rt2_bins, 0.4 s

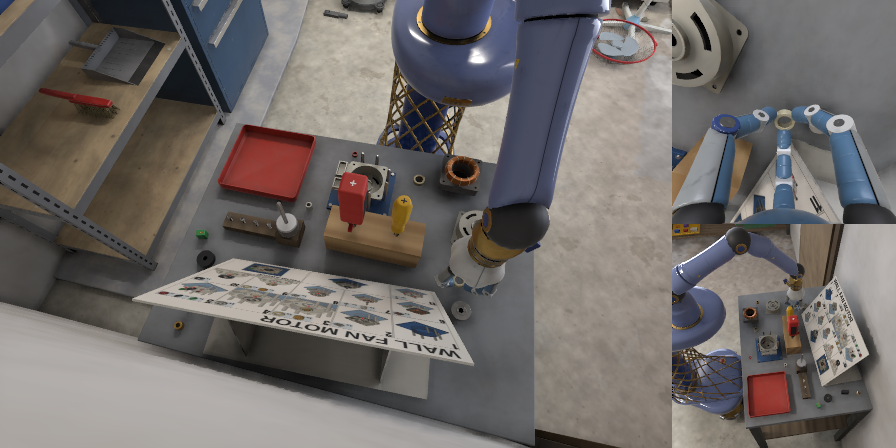R 590 97 34, 0 0 -100, 100 -3 0, 21, tips 0 -18 147, 16 9 147, -17 9 147. Base. Camera 823 -60 688, -41 -14 -90, -23 97 -5

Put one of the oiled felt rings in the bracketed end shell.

0 90 113 155 128 127 166 244 128 128 128 128 128 128 128 128 128 128 128 128
